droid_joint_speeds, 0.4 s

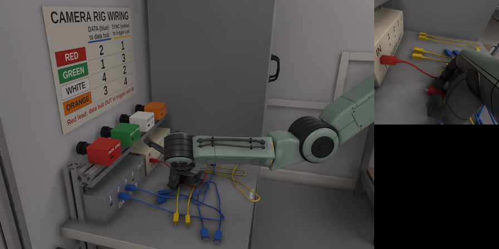R joints -42 47 48 -44 -106 133, 678 311 1, 39 -5 -92, -5 -100 3, 0, tips 22 41 128, 24 68 130, 8 52 79, -13 50 71. Torso joints 544. Camera 197 963 512, 53 -77 -36, -83 -56 0

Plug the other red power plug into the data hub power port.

[0.00, 0.00, 0.18, -0.04, -0.13, -0.13, 1.00, 0.000, 0.000, 0.000, 0.000, 0.000, 0.000, 0.000, 0.003, -0.005, 0.000, 0.002, -0.006, 0.000]
